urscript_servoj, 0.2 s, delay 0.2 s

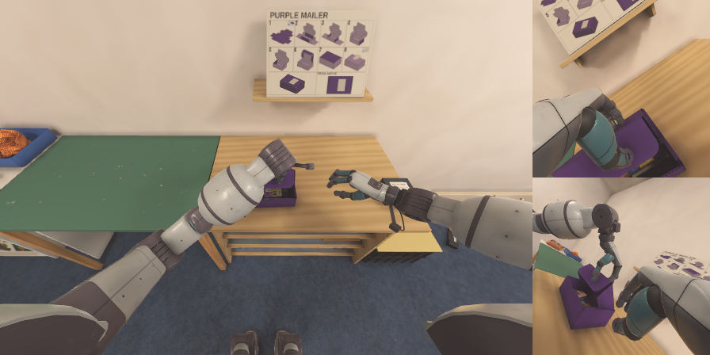R joints 39 80 -68 115 27 17 33, 529 -266 972, 41 49 -77, 49 59 64, 22, tips 22 36 153, 30 79 155, 6 79 155. L joints 39 16 -50 114 3 -96 52, 608 -54 974, 8 -1 -100, -100 0 -8, 52, tips 21 -21 153, 30 -93 155, 6 -94 154. Torso joints 567. Base. Head 0 50. Camera 106 0 1542, 64 0 -77, 0 -100 0
servoj([0.6797, 1.3901, -1.1819, 2.0059, 0.4792, 0.2993, 0.5803]) # right
rq_move(207) # right
set_thumb([0.022, 0.036, 0.153]) # right
set_index([0.030, 0.079, 0.155]) # right
set_middle([0.006, 0.079, 0.155]) # right
servoj([0.6888, 0.2750, -0.8646, 1.9884, 0.0525, -1.6680, 0.9034]) # left
rq_move(143) # left
set_thumb([0.021, -0.021, 0.153]) # left
set_index([0.030, -0.093, 0.155]) # left
set_middle([0.006, -0.094, 0.154]) # left
set_torso([0.567])
set_base([0.000, 0.000, 0.0000])
set_head([-0.0006, 0.8738])

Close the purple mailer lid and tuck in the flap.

servoj([0.6804, 1.3900, -1.1815, 2.0066, 0.4793, 0.2981, 0.5804]) # right
set_thumb([0.022, 0.037, 0.153]) # right
servoj([0.6413, 0.3079, -0.9090, 2.0297, -0.0637, -1.5933, 0.9453]) # left
rq_move(175) # left
set_thumb([0.021, -0.028, 0.153]) # left
set_index([0.030, -0.090, 0.154]) # left
set_middle([0.006, -0.092, 0.154]) # left
